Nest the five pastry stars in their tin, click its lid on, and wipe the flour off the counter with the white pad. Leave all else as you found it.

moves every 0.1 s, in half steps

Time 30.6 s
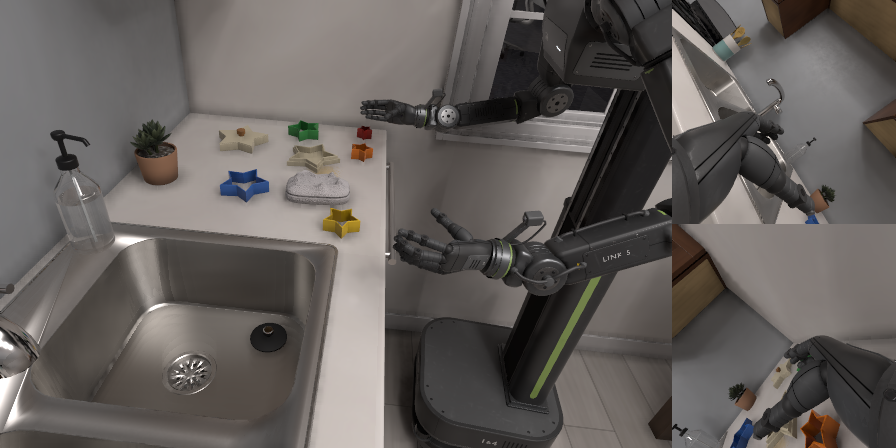C535 R536609537417495445444501583081t513490603i518589604m503590605r489590602l476588586e657596545 L541602392428483567568503574080t513510603i518411604m503411605r489410602l476412586e652578387

hold
L502498500 B502503501
B506511505
R500500500 B512522510
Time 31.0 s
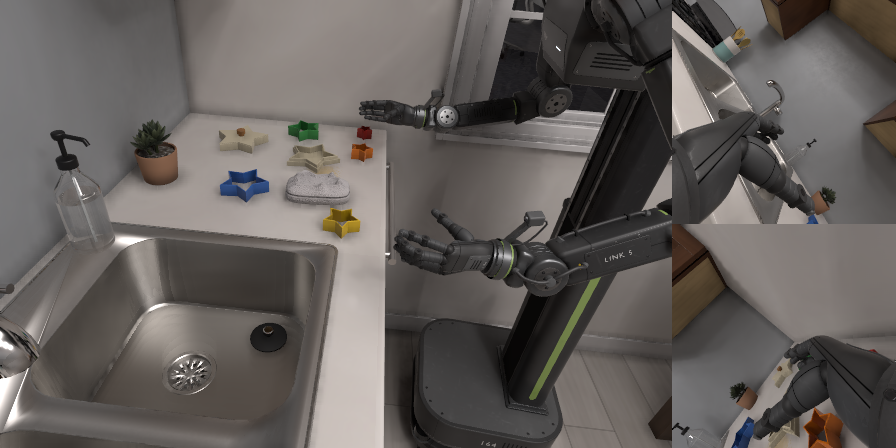C535 R535609534418494444444501583081t513490603i518589604m503590605r489590602l476588586e655596544 L540601390427483567567504574080t513510603i518411604m503411605r489410602l476412586e652578386

L495504495 B517533515
B522543520
B526551523
B530556526
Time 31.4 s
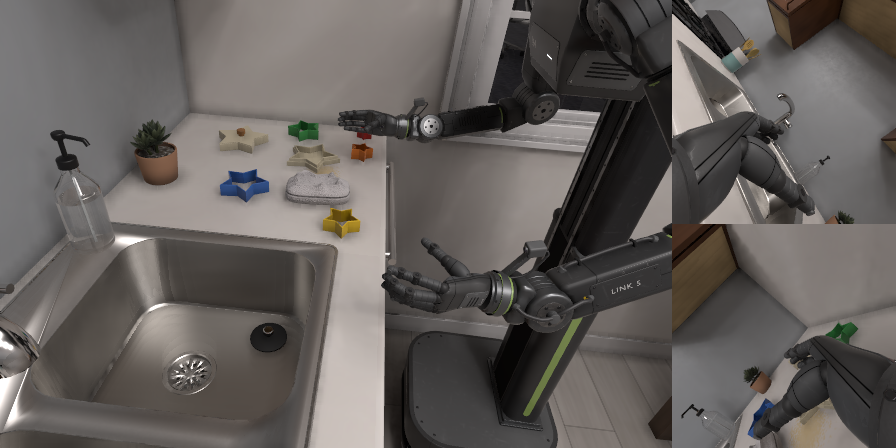C535 R518609511421495439439500579081t513490603i518589604m503590605r489590602l476588586e640596530 L532601367424483562563503578080t513510603i518411604m503411605r489410602l476412586e645578371

B531559527
B531560528
B530559527
B529556525
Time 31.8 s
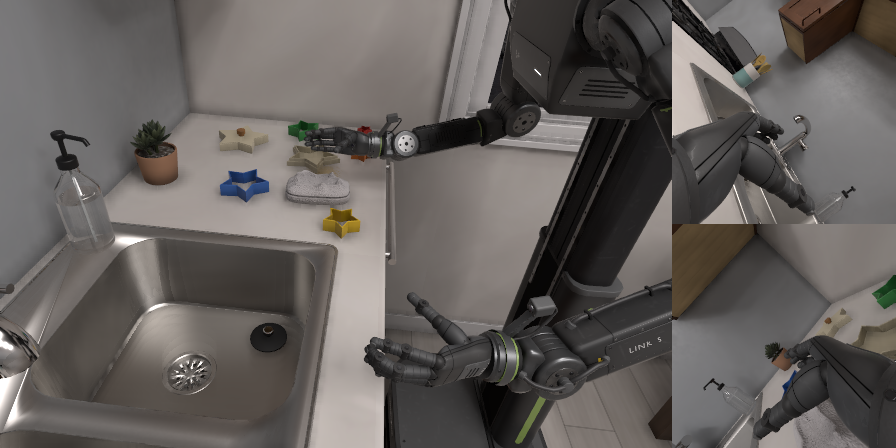C535 R499609479426495433433501574081t513490603i518589604m503590605r489590602l476588586e619596508 L523602337419483556556503583080t513510603i518411604m503411605r489410602l476412586e636578350

B526550523
B522541519
B517531515
B511521509
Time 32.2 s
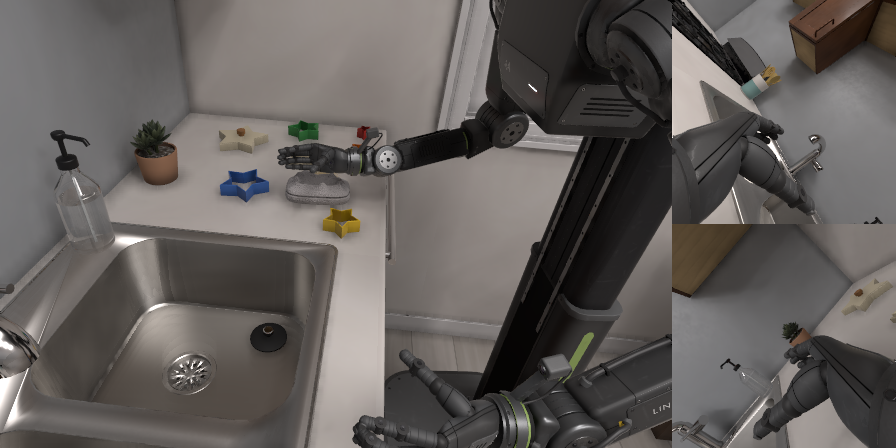C535 R487609457429495429429500571081t513490603i518589604m503590605r489590602l476588586e605596491 L519602316416483552552503585080t513510603i518411604m503411605r489410602l476412586e631578334

B505510504
hold
hold
hold
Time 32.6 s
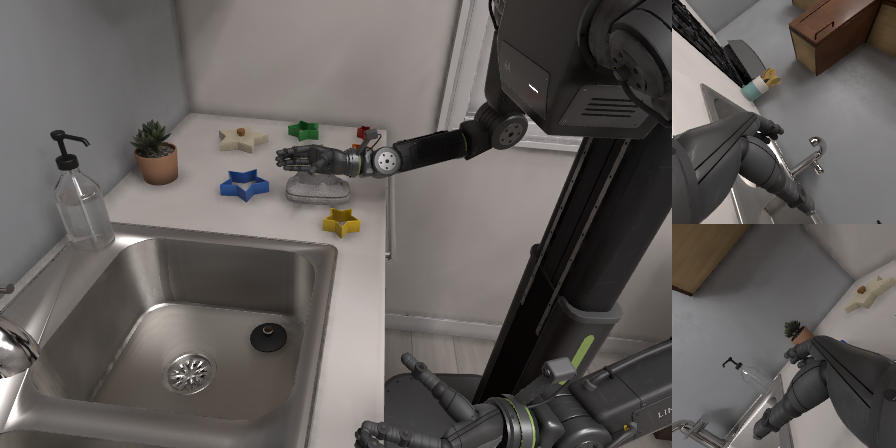C535 R487609456430494429429501570081t513490603i518589604m503590605r489590602l476588586e603596488 L520601315416483552552504585080t513510603i518411604m503411605r489410602l476412586e630578332

hold
hold
E494501
R501500503 E473502
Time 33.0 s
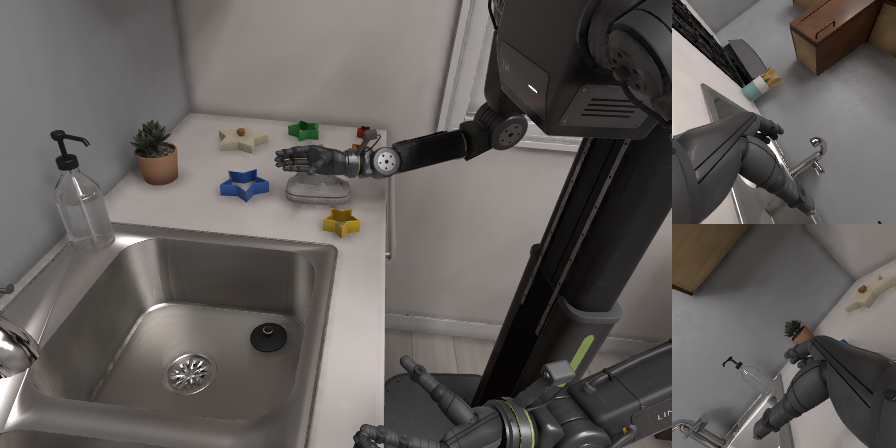C535 R487609455430495429429500570081t513490603i518589604m503590605r489590602l476588586e603596488 L519602315416483551552503585080t513510603i518411604m503411605r489410602l476412586e630578332

E442505
E407508
E378511
E361512
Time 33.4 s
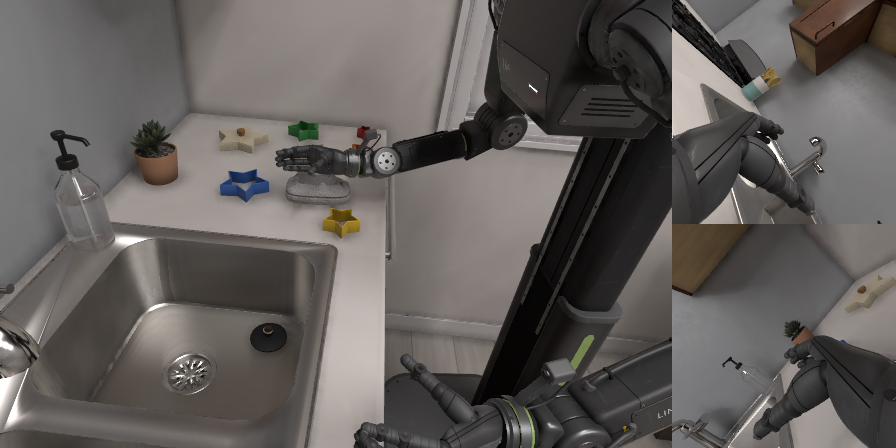C535 R487609456430495429429501570081t513490603i518589604m503590605r489590602l476588586e603596488 L519601315416483552552503585080t513510603i518411604m503411605r489410602l476412586e630578332

E360512
E373511
E400509
E437506
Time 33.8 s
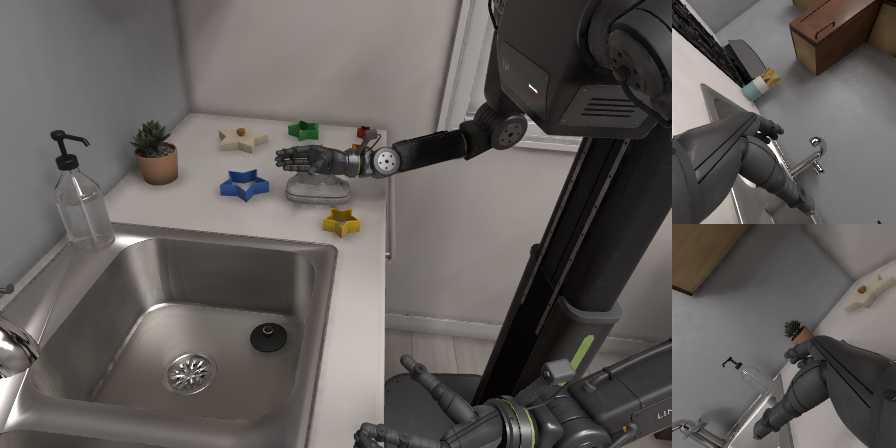C535 R487609456430495429429500570081t513490603i518589604m503590605r489590602l476588586e603596488 L519601315416483551552503585080t513510603i518411604m503411605r489410602l476412586e630578332

hold
hold
hold
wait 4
Ri499500500m500496500r500499500
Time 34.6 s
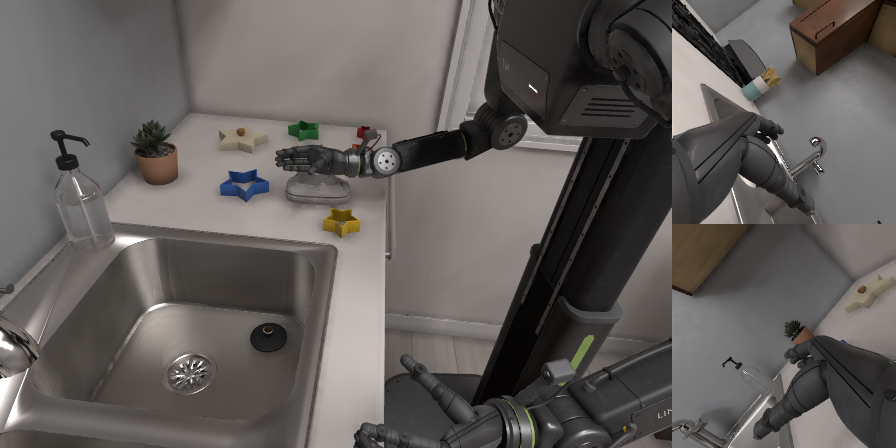C535 R487609456430495429429500570081t513490603i518589604m503590605r489590602l476588586e603596488 L519601315416483551552503585080t513510603i518411604m503411605r489410602l476412586e630578332

Ri498500500m500476497r500485501l500495502
Ri496500500m501455480r501459492l502472506
Ri496500500m502455466r502447467l506450491
Rm501473462r502463457l506452467
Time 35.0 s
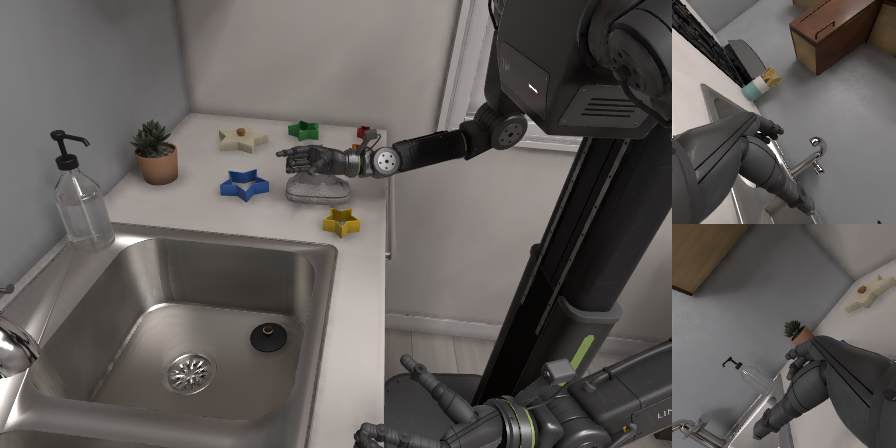C535 R487609456430495429429500570065t513490603i514589604m504546587r490548593l480559591e603596488 L519601315416483551552503585080t513510603i518411604m503411605r489410602l476412586e630578332

Rr501485466l502474462
Rl501495475
Rr500499494l501501490
R502500503t500502501i500498501r500500496l501500496
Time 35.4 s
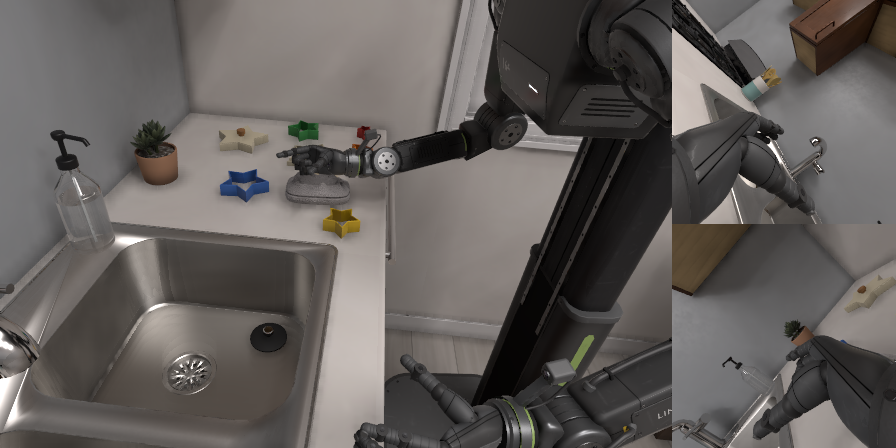C535 R487609456430495429429501570060t513489603i513588604m505537563r491533559l482533553e603596488 L519601315416483551552503585080t513510603i518411604m503411605r489410602l476412586e630578332

R510500520502504496500t500507501i500492501
R521502543505508490500t500511501i500488501
R536502574509512480500t500512501i500488500
R548504599512516474500i500489500
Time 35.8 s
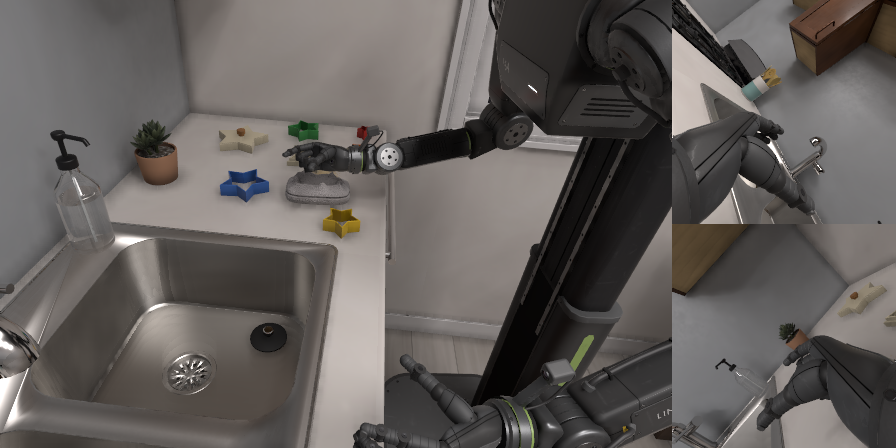C535 R489609461427499431431502573045t513499605i513576606m505537563r491534556l482532550e607595487 L519602315416483552552503585080t513510603i518411604m503411605r489410602l476412586e630578332

R556504616515518470500i500489500
R560506625515520470500t500504498i500495500
R559506628516522469500t500508499i500496500
R560506630516522469500t500509500
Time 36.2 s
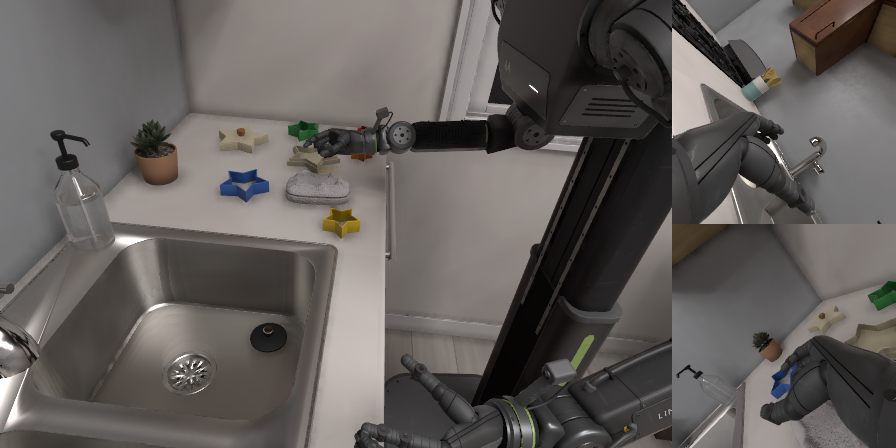C535 R498611480422517439439507579032t513507605i513567606m505537563r491534556l482532550e619592482 L519601315416483552552503585080t513510603i518411604m503411605r489410602l476412586e630578332

R560506630517524466500t500505500i500491499m500500499r500500499l500500499
R560508630517524466500t499500500i500499500
R560508630515524467500t500502500i500497500e522490494
R560508630515522467500i500503500e525482529
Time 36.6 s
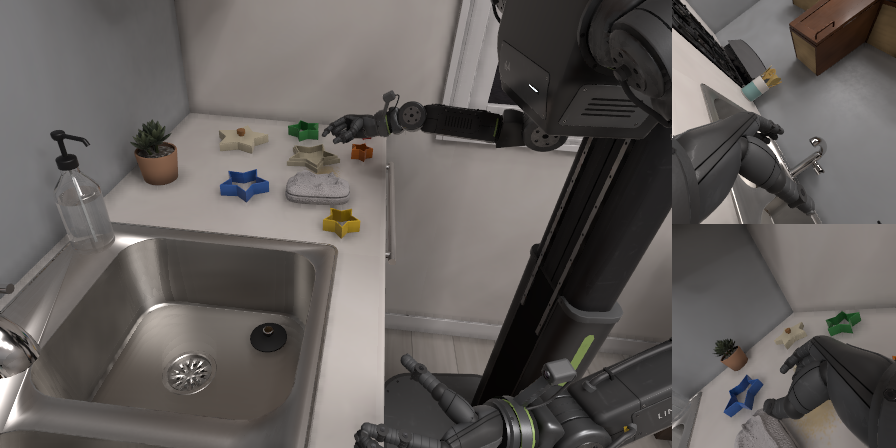C535 R506612498420534450449509586026t513511605i513562605m505537562r491533555l482532550e624590478 L519601315416483552552503585080t513510603i518411604m503411605r489410602l476412586e630578332

R558506631515522467500e528474558
R556506632517522466500t500501500l500500501e528468574
R556506632517524466500e522470571
R555506630517524466500
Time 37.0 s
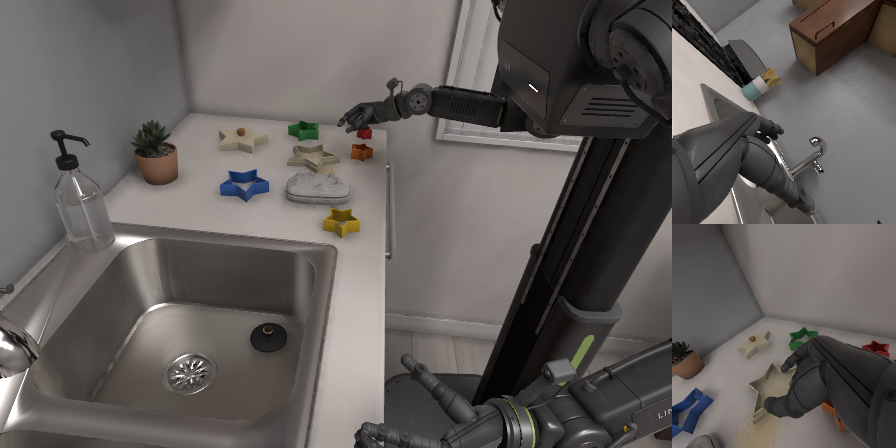C535 R515614518423551462461509592025t513513605i513564605m505537562r491533555l482532550e628586488 L519601315416483552552503585080t513510603i518411604m503411605r489410602l476412586e630578332

R555506630518524468500
R554506628518522468500
R554508628518522468500
R553508627515522467500
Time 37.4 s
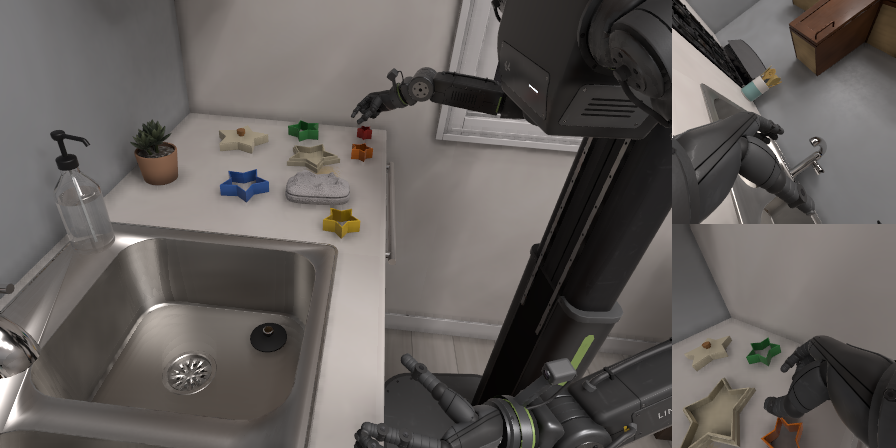C535 R526616542431569478475506597025t513514605i513564605m505537562r491533555l482532550e629582495 L519601315416483552552503585080t513510603i518411604m503411605r489410602l476412586e630578332

R550518622515522467500e487486545
R547528612515520470500
R537540588512516477500
R526548562510512485500
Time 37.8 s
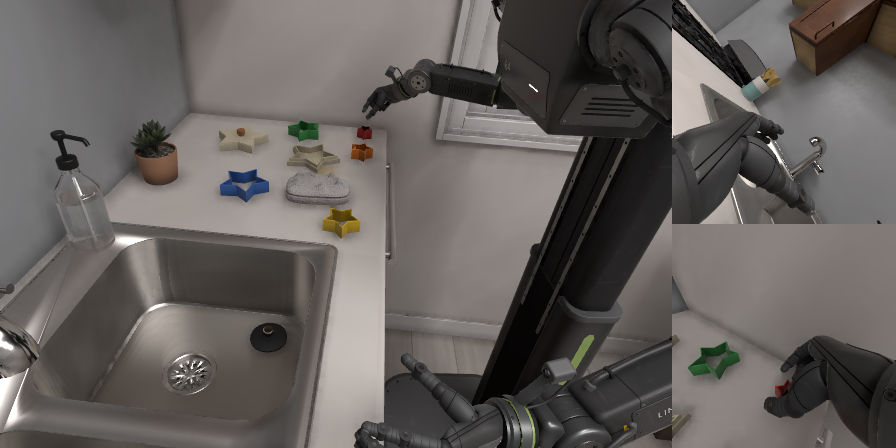C535 R533619558440579489485502599025t513514605i513564605m505537562r491533555l482532550e628580502 L519601315416483552552503585080t513510603i518411604m503411605r489410602l476412586e630578332

R514540534
hold
R500510504501502497500
L500500500
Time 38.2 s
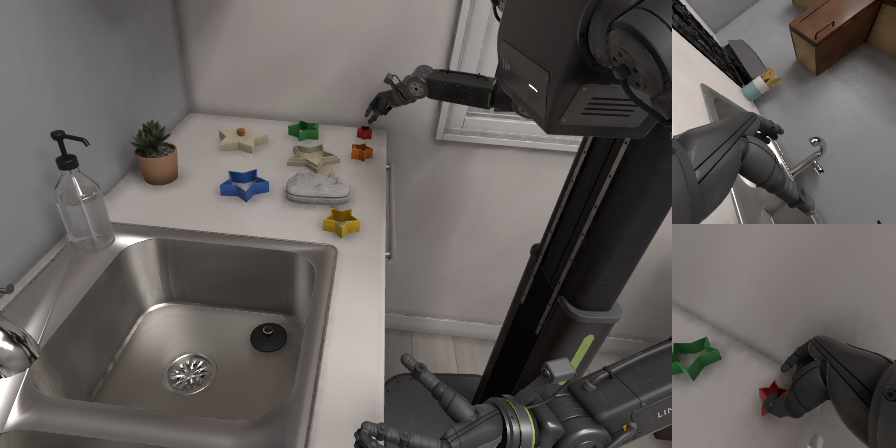C535 R536625564444582494489500599025t513514605i513564605m505537562r491533555l482532550e626582502 L519601315416483552552503585080t513510603i518411604m503411605r489410602l476412586e630578332

R500500500
hold
R500504500
R500516500
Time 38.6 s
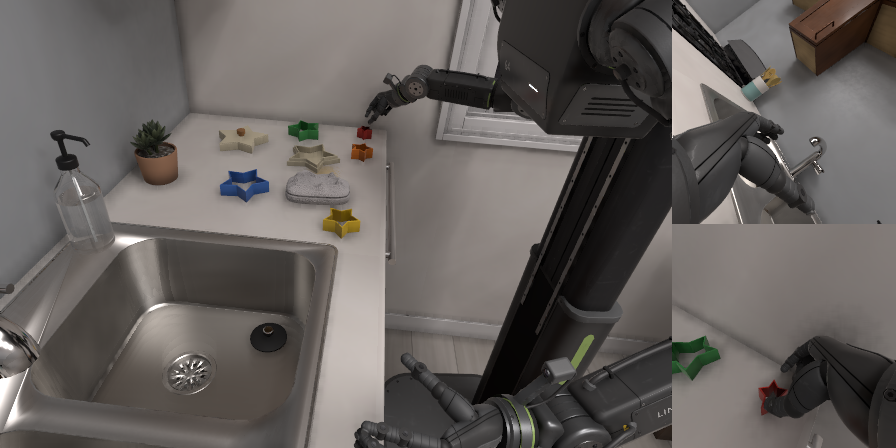C535 R536625564444583494489500599025t513514605i513564605m505537562r491533555l482532550e625582502 L519601315416483552552503585080t513510603i518411604m503411605r489410602l476412586e630578332

R499526498
R499534498
R500536500
R500536500
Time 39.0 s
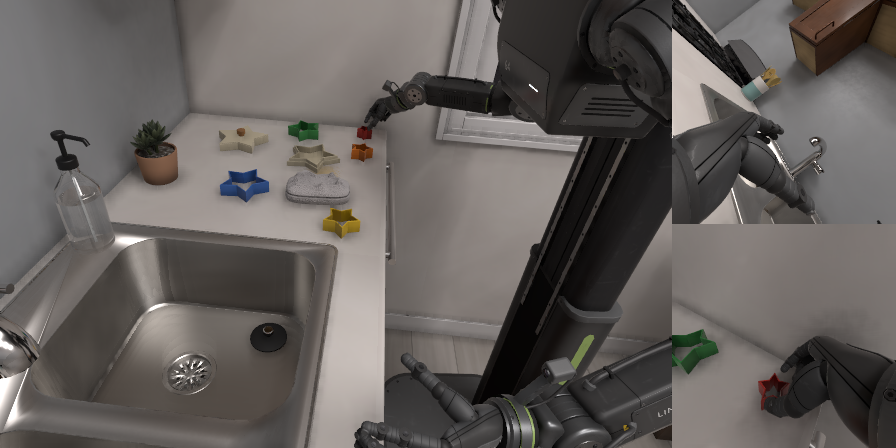C535 R536629564444583494489500599025t513514605i513564605m505537562r491533555l482532550e624583501 L519601315416483552552503585080t513510603i518411604m503411605r489410602l476412586e630578332

R500530500
hold
hold
hold
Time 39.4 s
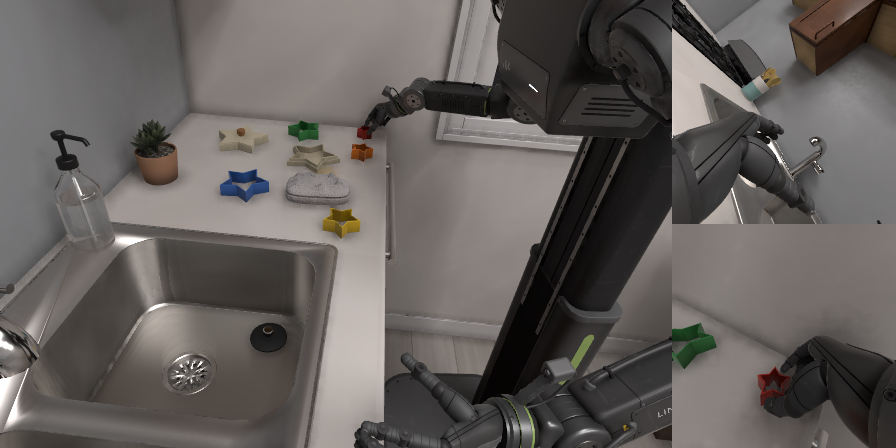C535 R536633564444583494489500599025t513514605i513564605m505537562r491533555l482532550e623584500 L519601315416483552552503585080t513510603i518411604m503411605r489410602l476412586e630578332

hold
Rt500503500i500498500
Rt500508500i500493500
Rt500507500
Rt500506499i500495499l500500499
Rt500501500i500499500
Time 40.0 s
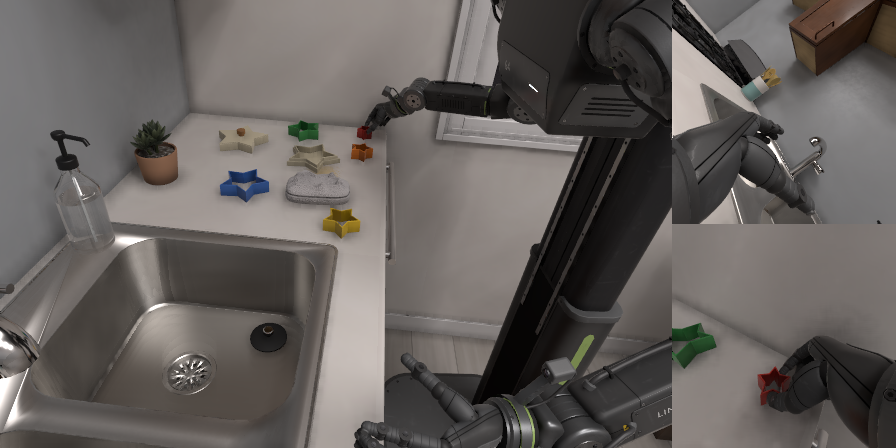C535 R536633564444583494489500599014t513521605i513558605m505537562r491533555l482532550e623584500 L519601315416483552552503585080t513510603i518411604m503411605r489410602l476412586e630578332

Rt500504500i500496500
Rt500502500i500498500
Rt500509498i500492498m500500498r500501499l501501499
Rt501514496i501487496m500500497r500500497l501500498
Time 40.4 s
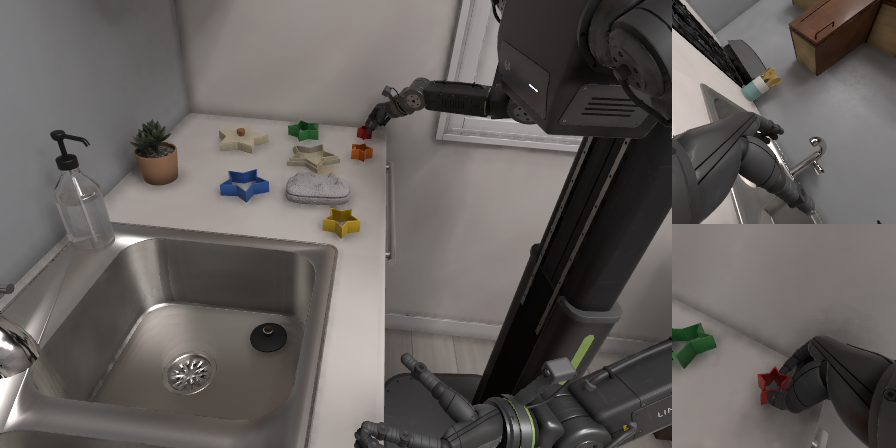C535 R536633564444583494489500599013t513522605i513557605m505537562r491534555l482533550e623584500 L519601315416483552552503585080t513510603i518411604m503411605r489410602l476412586e630578332

Rt501514496i502487496l501500498
R499498498t501514496i502486496m500500497r500500498l501500498
R495480496502498499500r500500498l501500498
R488458488m500500497r500500498
